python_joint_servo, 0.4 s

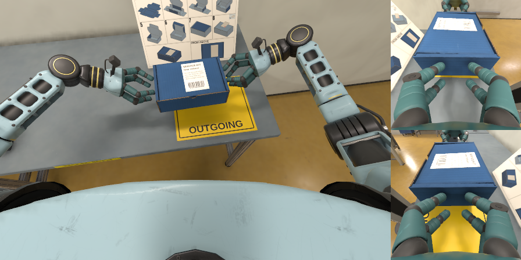R joints 42 31 -33 70 103 -89 8, 520 -118 967, -15 85 -50, 99 17 0, 32, tips 18 -25 130, 19 24 130, -19 19 129, -19 -19 129. L joints 24 60 -35 102 116 -58 20, 468 159 967, 15 -85 -50, -99 -17 0, 40, tips 19 29 131, 19 -27 131, -19 -28 131, -19 28 131. Torso joints 742. Base. Head 0 66. Camera 114 1 1418, 40 0 -91, 0 -100 0
right.servo_j([0.733, 0.546, -0.572, 1.216, 1.803, -1.550, 0.139])
right.gripper.move(0.032)
right.move_thumb(0.018, -0.025, 0.130)
right.move_index(0.019, 0.024, 0.130)
right.move_middle(-0.019, 0.019, 0.129)
right.move_ring(-0.019, -0.019, 0.129)
left.servo_j([0.411, 1.044, -0.606, 1.785, 2.025, -1.004, 0.345])
left.gripper.move(0.040)
left.move_thumb(0.019, 0.029, 0.131)
left.move_index(0.019, -0.027, 0.131)
left.move_middle(-0.019, -0.028, 0.131)
left.move_ring(-0.019, 0.028, 0.131)
torso.move(0.742)
base.move(0.000, 0.000, 0.000)
head.move(0.000, 1.151)

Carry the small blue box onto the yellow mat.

right.servo_j([0.731, 0.540, -0.579, 1.230, 1.798, -1.544, 0.144])
right.gripper.move(0.026)
right.move_thumb(0.019, -0.023, 0.130)
right.move_index(0.019, 0.020, 0.129)
right.move_middle(-0.019, 0.021, 0.129)
right.move_ring(-0.019, -0.021, 0.129)
left.servo_j([0.420, 1.036, -0.617, 1.794, 2.008, -0.992, 0.368])
left.gripper.move(0.042)
left.move_thumb(0.020, 0.028, 0.131)
left.move_index(0.019, -0.031, 0.132)
base.move(-0.001, -0.016, -0.008)
